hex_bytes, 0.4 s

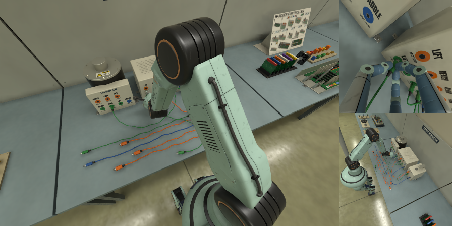R -125 606 534, -29 57 77, 71 -41 57, 9, tips 0 -15 146, 7 4 144, -12 8 148. Base. Head -22 55. Camera 670, 0 82 57, 100 0 0

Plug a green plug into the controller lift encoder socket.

80481281C800800800FFF800800800800800800800800800800800800800800
